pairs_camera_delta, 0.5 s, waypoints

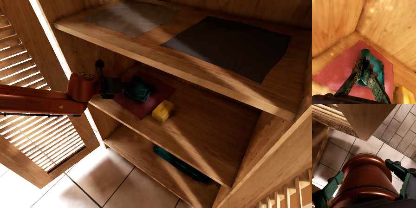R -46 463 293, 2 69 73, 17 71 -68, 138. L -117 -85 782, 44 -10 89, 90 9 -43, 10. Camera 550, -2 -69 -73

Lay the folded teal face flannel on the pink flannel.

R: position x=+0 y=+0 z=+0 | L: position x=+0 y=+0 z=+0 rotation rx=-0.1 ry=+0.1 rz=-0.1 grip=+40
